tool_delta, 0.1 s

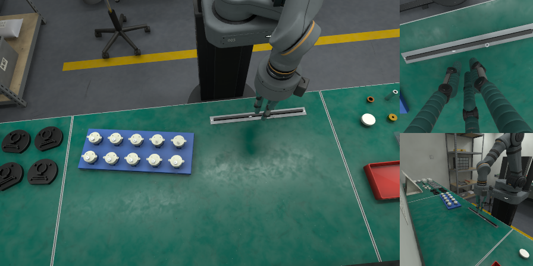R 164 652 364, -1 100 0, 82 1 58, 19. Base. Camera 1528, -4 91 41, 100 4 0

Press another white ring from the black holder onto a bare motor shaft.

R483538510499500500500
